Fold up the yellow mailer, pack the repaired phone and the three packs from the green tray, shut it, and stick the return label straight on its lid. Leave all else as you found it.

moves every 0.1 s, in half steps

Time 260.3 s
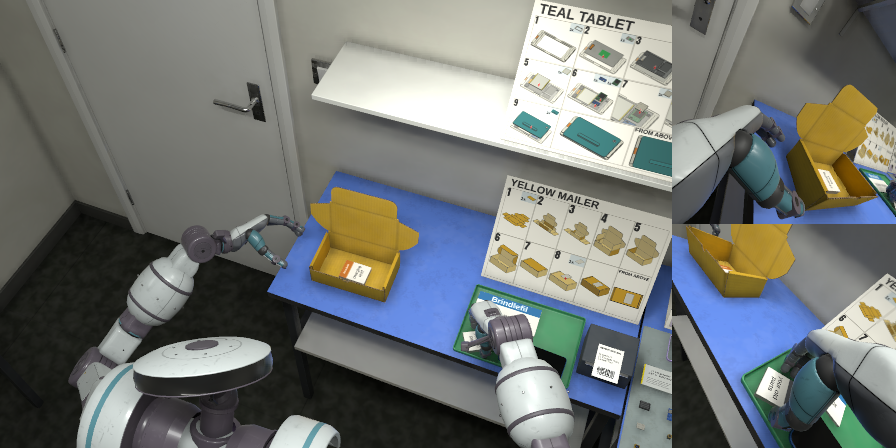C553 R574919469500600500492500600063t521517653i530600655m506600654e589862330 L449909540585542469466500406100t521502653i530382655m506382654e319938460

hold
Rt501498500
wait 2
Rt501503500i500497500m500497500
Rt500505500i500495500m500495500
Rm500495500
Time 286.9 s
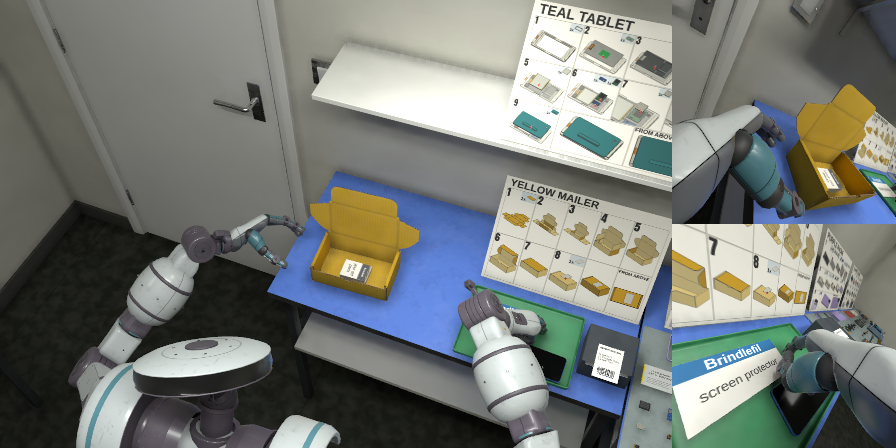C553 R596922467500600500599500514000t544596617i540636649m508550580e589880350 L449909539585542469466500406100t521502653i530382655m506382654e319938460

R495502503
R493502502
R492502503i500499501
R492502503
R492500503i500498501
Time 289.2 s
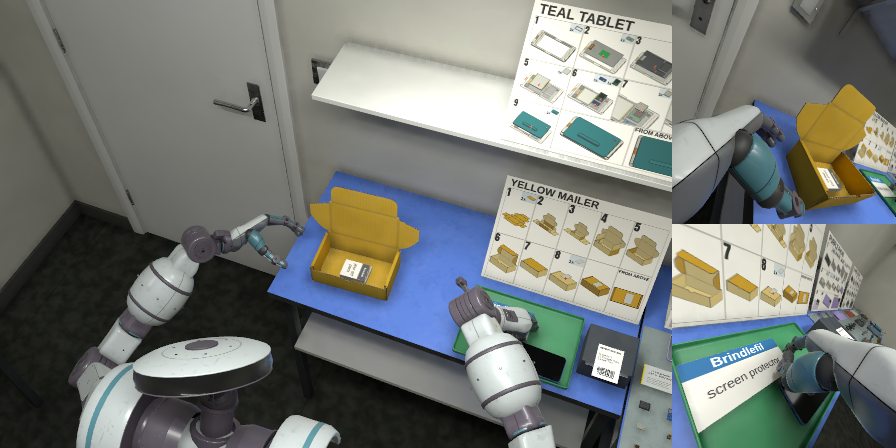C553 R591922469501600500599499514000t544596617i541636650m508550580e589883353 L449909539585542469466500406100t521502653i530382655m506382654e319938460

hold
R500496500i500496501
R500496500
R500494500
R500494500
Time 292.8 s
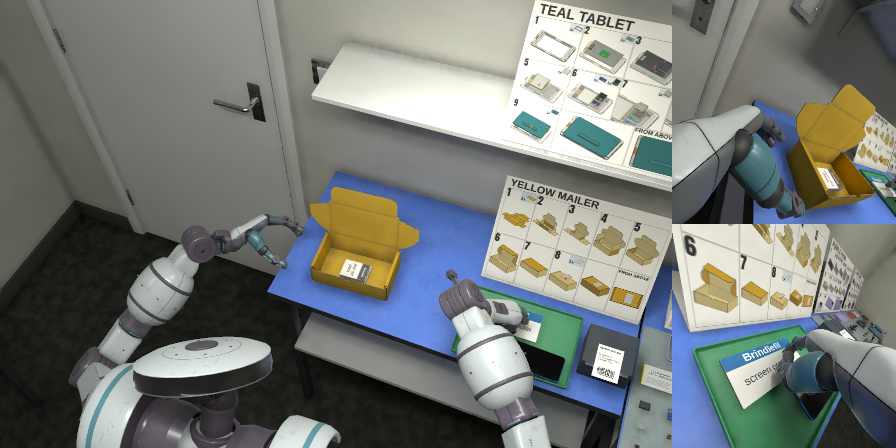C553 R586921474500600500599500514000t544596617i540636650m508550580e588887360 L449909539585542469466500406100t521502653i530382655m506382654e319938460

R510504495
hold
Ri499500500
hold
hold
R498490499
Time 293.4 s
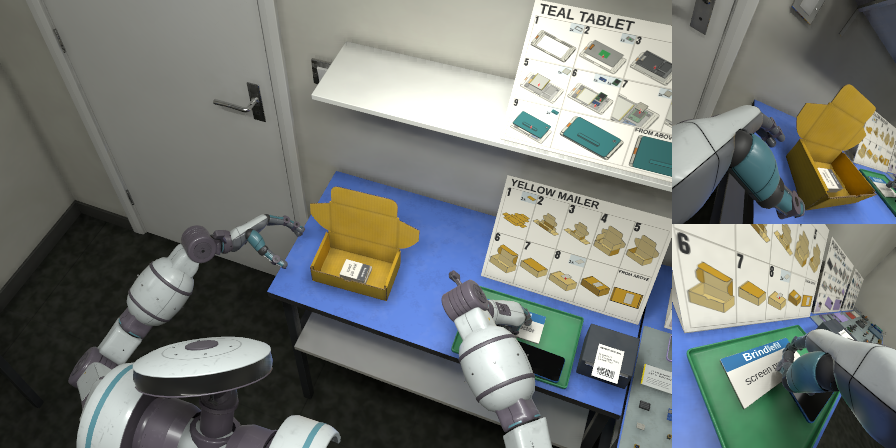C553 R587921473501600500599499514000t544596617i540637649m508550580e588886359 L449909539585542469466500406100t521502653i530382655m506382654e319938460

R498480499499498502500
R502476504500484500500e506478490
R506480508500470500500
R509482508500462500500
R508484507502460501500i501500500
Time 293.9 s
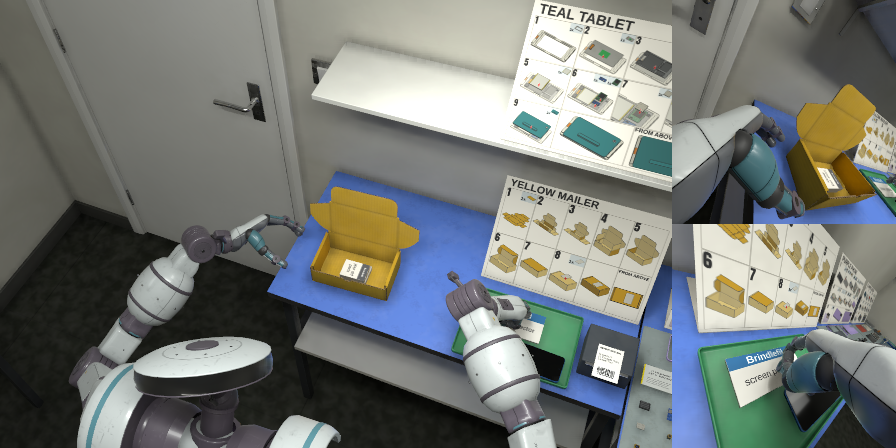C553 R588916474501600499595500530000t544596617i540636650m508550580e589882355 L449909540585542469466500406100t521502653i530382655m506382654e319939460

R509486508502460501500
R509484508502460501500
R509484508502460501500
R509486508502460501500
R506492505502460501500
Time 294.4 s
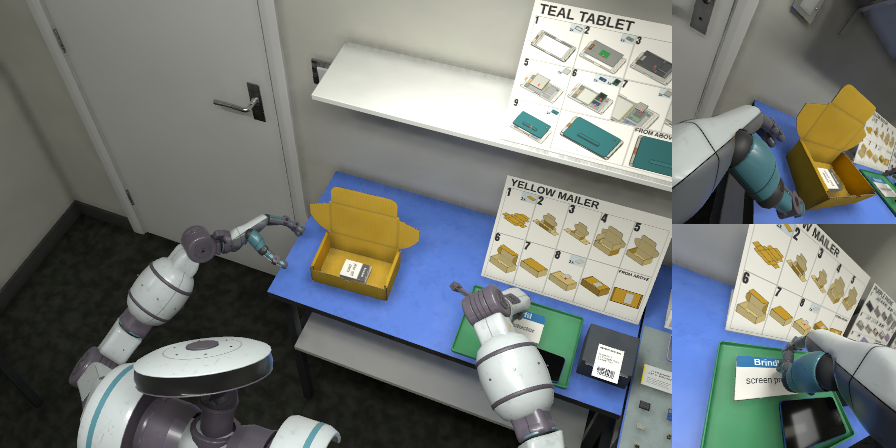C553 R590913476500600499579500561000t544596617i540636650m508550580e590876347 L449909540585542469466500406100t521502653i530382655m506382654e319939460

R503496505502460501500
R503498505502462501500
R506498505502462501500
R508498507502462501500
R506498505502462501500
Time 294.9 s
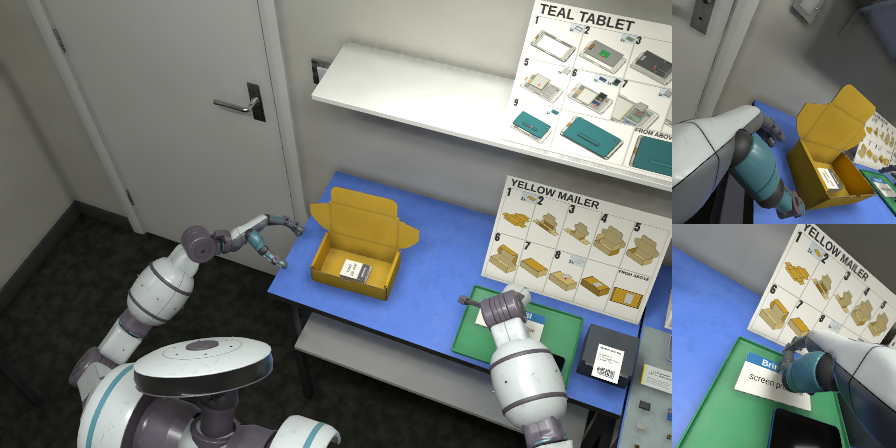C553 R591912477500600499555501584000t544596617i541636650m508550580e590871342 L449909539585542469466500406100t521502653i530382655m506382654e319939460

R506500505503462500500
R506500505503462500500
R505500507502462501500
R505498507502464501500e500492500
R503500505500464500500
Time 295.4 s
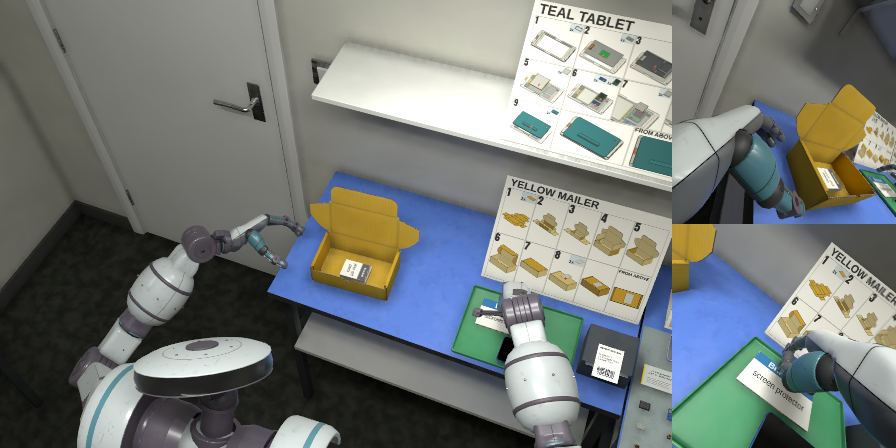C553 R592912479500600500525500597000t544596617i541636650m508550580e590870340 L449909539585542469466500406100t521502653i530382655m506382654e319938460

R505498504500462500500
R503502505499462502500
R503500508500462503500
R503500508500464503500
R506500505500464500500
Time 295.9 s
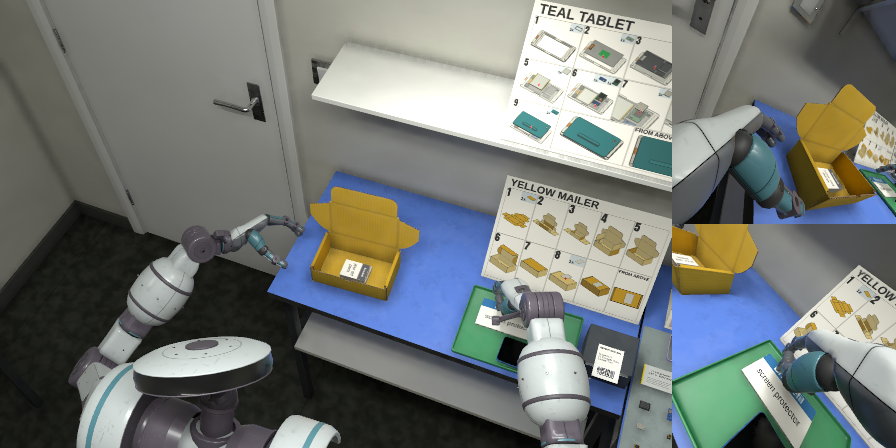C553 R593912481500600500492500600000t544596617i541636650m508550580e590872343 L449909540585542469466500406100t521502653i530382655m506382654e319938460

R506502502501462498500
R504504501501460498500
R504504501501460498500
R503504503501460498500
R503504503500460497500e499516534
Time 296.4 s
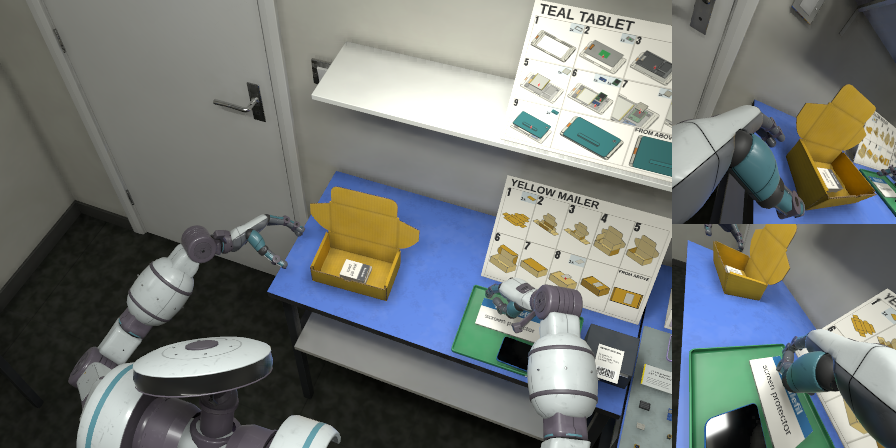C553 R594913481501600502459499591000t544596617i541636650m508550580e590876349 L449909539585542469466500406100t521502653i530382655m506382654e319938460

R503504503500458497500
R503502503501458498500
R503502503501460498500
R503504503500460497500
R502506504500460497500
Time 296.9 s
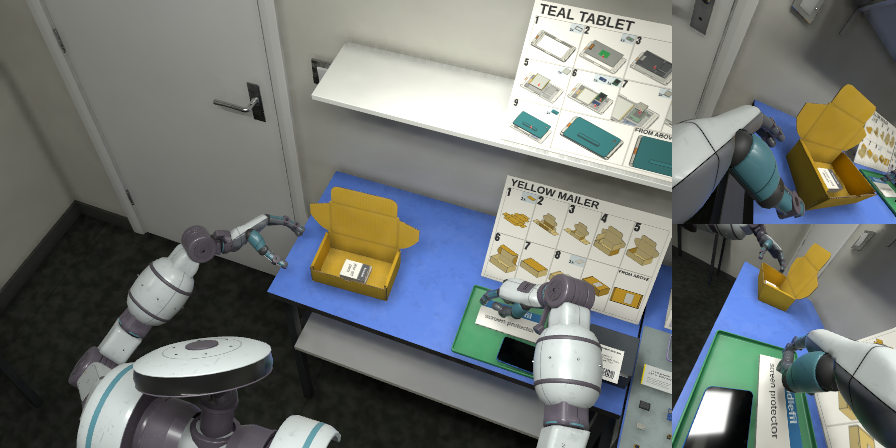C553 R595913482502600504430499571000t544596617i541636650m508550580e589881358 L449909539585542469466500406100t521502653i530382655m506382654e319938460

R503506505500460497500
R505504504500460497500
R503504503500460497500
R503502503500462497500e496502544
R500502503498476499500
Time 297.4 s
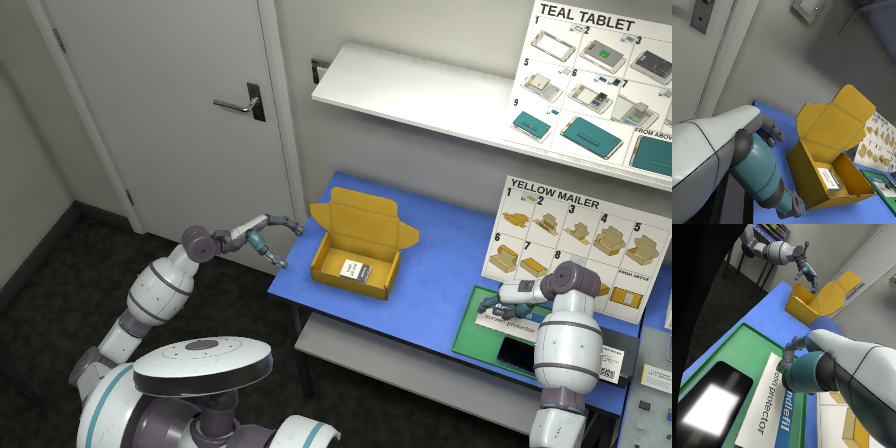C553 R596914483502600507409499542000t544596617i541636650m508550580e588884369 L449909539585542469466500406100t521502653i530382655m506382654e319938460

R502500501498490499500
hold
hold
hold
Rt501497504i499501499m500500501
Rt501475524i497508495m500504514
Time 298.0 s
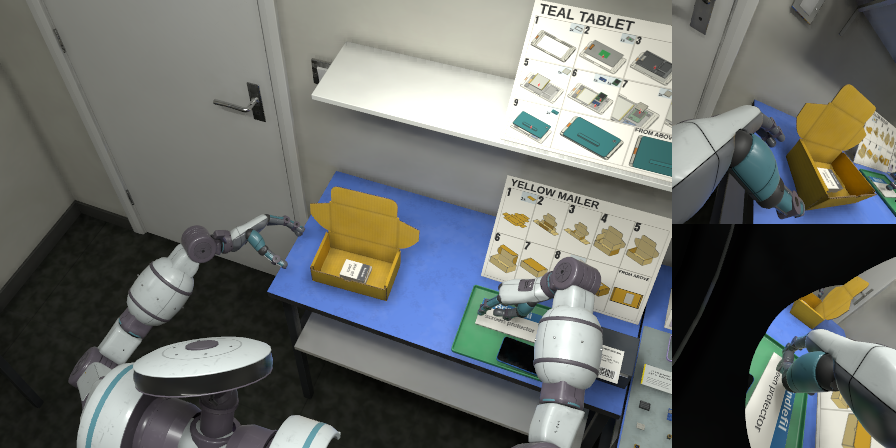C553 R596914483503600506408500538000t544596617i540636649m508550580e588884371 L449909540585542469466500406100t521502653i530382655m506382654e319938460

Rt495427540i494515490m499526547
Rt484388524i493517488m499571559
Rt478386492i492517486m498603536
Rt487430482i495509491m499587506
Rt491464481i497506494
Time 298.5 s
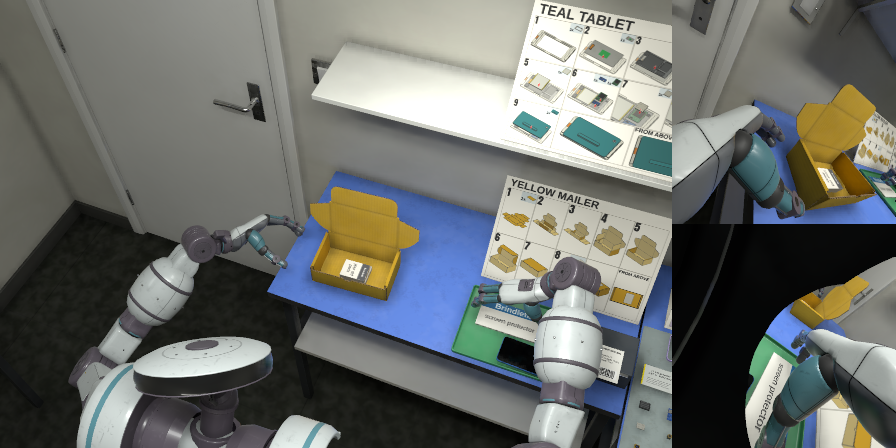C553 R596914483503600506408500538119t526471642i530658633m506645638e588884371 L449909540585542469466500406100t521502653i530382655m506382654e319938460

Rt496485489m500515493
Rt495488490
Rt500496493i500500499m500502499
Rt498500497
Rt498500499
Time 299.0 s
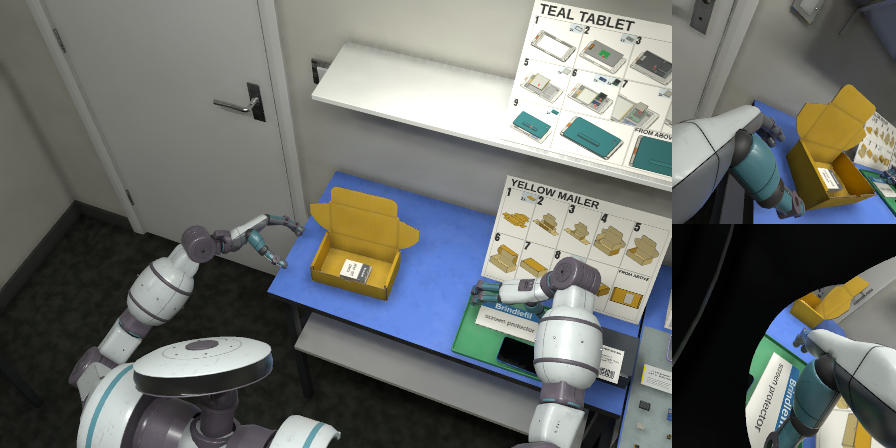C553 R596914483503600506408500538119t523455631i530660631m506660631e588884371 L449909540585542469466500406100t521502653i530382655m506382654e319938460

R500506500t498503501i500498502m500498502
R500522500t500502501i500499501m500499500
R502536501t500501500m500500501
R500540503t500501500
R500536503t500503502i500498501m500499501
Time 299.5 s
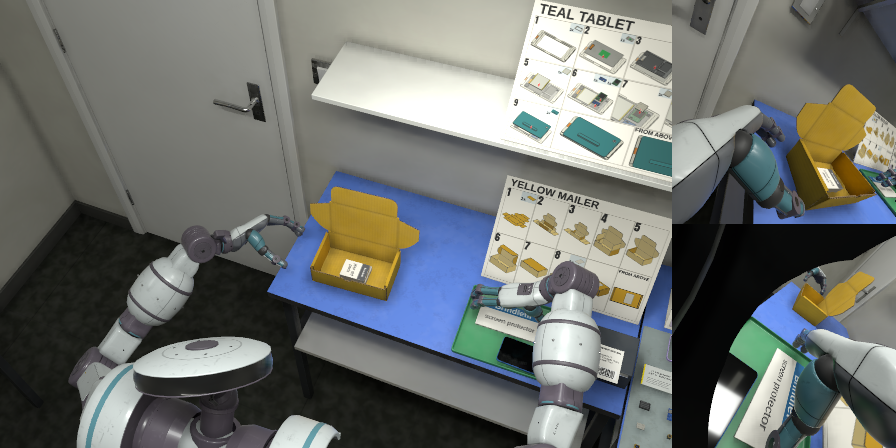C553 R596920483503600506408500538119t521457631i530658632m506660632e587886371 L449909539585542469466500406100t521502653i530382655m506382654e319938460

R499526502t500501501i500499502m500498502
R500516500i500499501
R500508500
R500508500
R502510501
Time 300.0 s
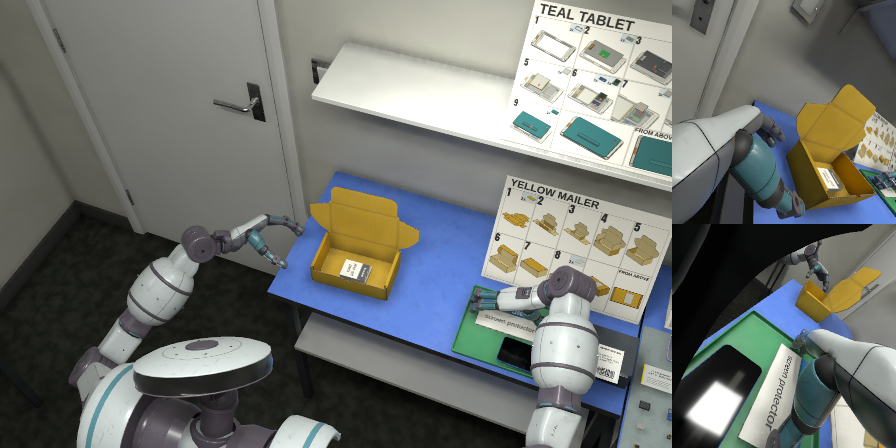C553 R596924483503600506408500538119t521458632i530657633m506658634e587887371 L449909539585542469466500406100t521502653i530382655m506382654e319938460

R502510501
hold
hold
R500502500
R500504500
hold
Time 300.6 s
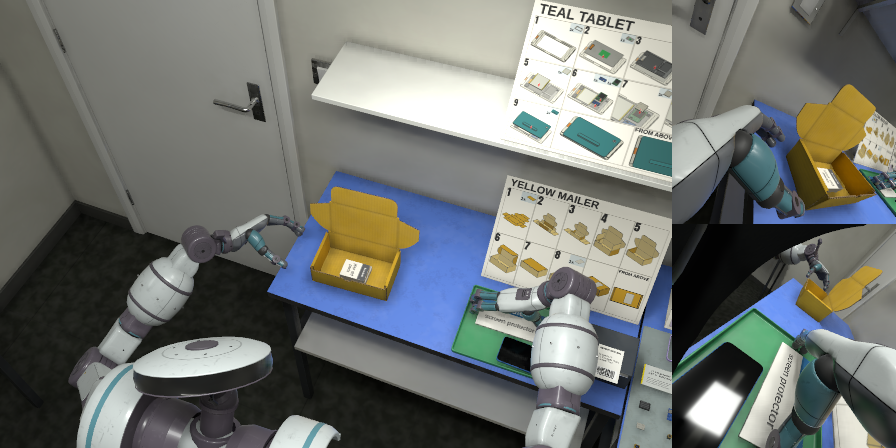C553 R596926484502600507408500538119t521458632i530657633m506658634e587888371 L449909539585542469466500406100t521502653i530382655m506382654e319938460

R500504500
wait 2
Rt500503503i500497503m500496504
Rt500504505i500496504m500495505
hold
Rt500505505i500495504m500493505
Rt500506505i500495504m500492505
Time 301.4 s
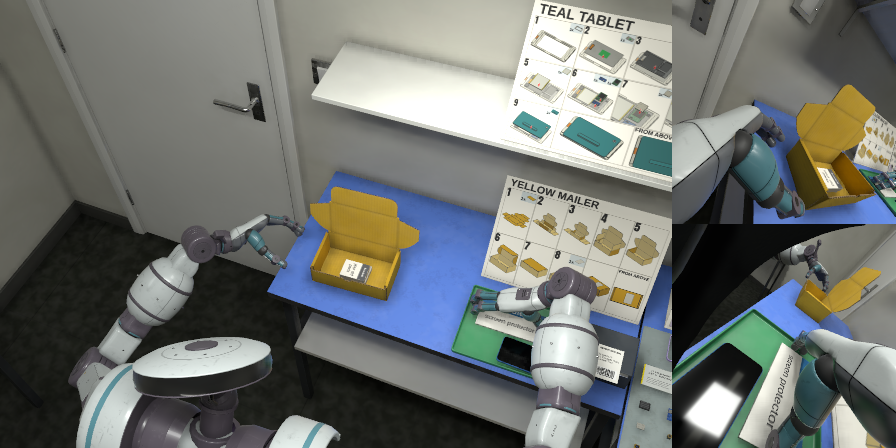C553 R596925484502600507408499538119t521460635i529653637m505657637e587888371 L449909539585542469466500406100t521502653i530382655m506382654e319938460

Rt500507505i500495504m500492505
Ri500495504m500492505
Ri501495504m500492505
Rt501505504i501499500m500492505
Rt501503503m500491505
R503512500t501500499m500491505
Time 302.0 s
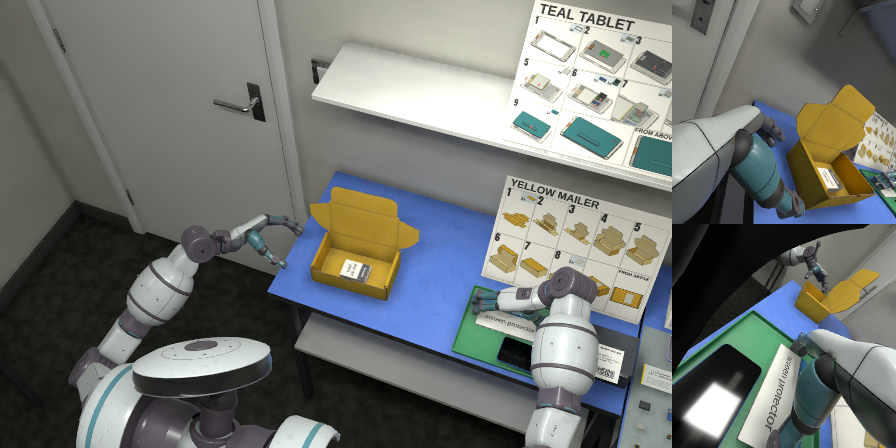C553 R596925484502600507408499538119t521462638i530650639m505655640e587888371 L449909539585542469466500406100t521502653i530382655m506382654e319938460

R503510500m500490505
Ri500501499m501490505
R503510500m501490505
R503508500m500490505
R503506500i500501499m500489505
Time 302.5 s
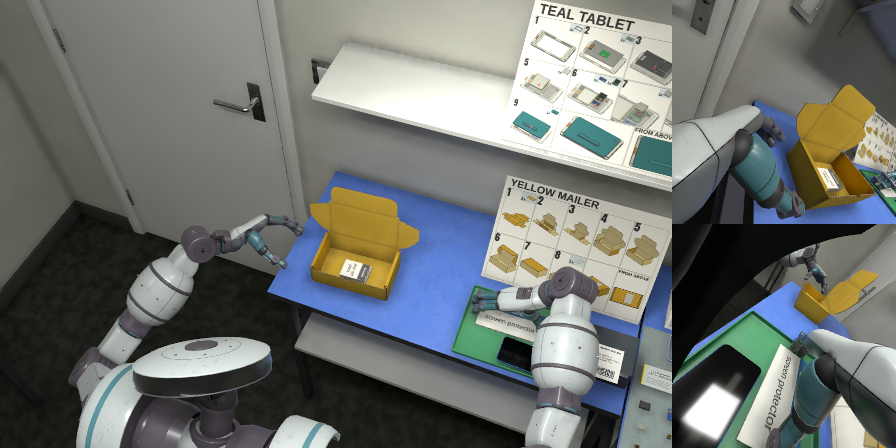C553 R596924484501600508408498538119t521462636i530651638m506653642e587888371 L449909539585542469466500406100t521502653i530382655m506382654e319938460

Rm500489505
Ri500501499m500489505
Ri500502499m500490505
Rm500490505
Rm500490505
Rm500489505
hold
Rm500488505
hold
hold
Rm500488505
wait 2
Rm501487505
